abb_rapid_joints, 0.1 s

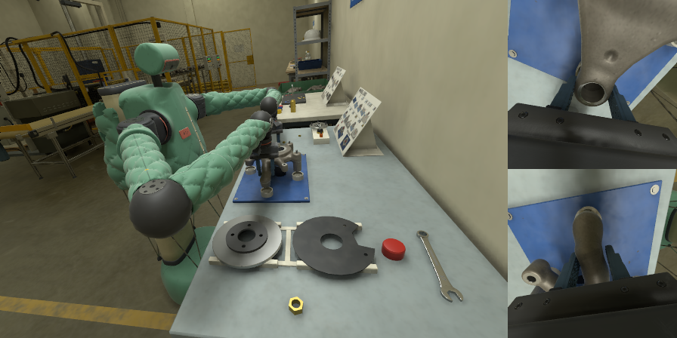R joints 87 53 -86 134 -90 93 -16, 550 -166 91, -1 0 -100, -99 -12 1, 43. L joints 83 48 -83 135 88 -94 13, 535 126 85, 0 -1 -100, -96 -29 0, 51. Torso joints 549. Base. Camera 729 -973 535, -24 86 -45, 97 21 -12
T_ROB_R: MoveAbsJ [86.9,53.1,-85.6,134.1,-90.3,92.5,-16.1], vmax, fine, tool0;
T_ROB_R: g_MoveTo 42.7;
T_ROB_L: MoveAbsJ [83.3,48.5,-82.7,135.1,88.0,-94.0,13.0], vmax, fine, tool0;
T_ROB_L: g_MoveTo 51.3;
Set_torso [549.5];
Set_base [0.0,0.0,0.0];

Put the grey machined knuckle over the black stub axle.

T_ROB_R: MoveAbsJ [87.4,53.0,-85.5,134.3,-90.5,93.2,-16.4], vmax, fine, tool0;
T_ROB_R: g_MoveTo 32.6;
T_ROB_L: MoveAbsJ [83.7,48.5,-82.7,135.4,87.8,-94.5,11.8], vmax, fine, tool0;
T_ROB_L: g_MoveTo 41.5;
Set_torso [550.5];
Set_base [0.1,0.0,0.0];
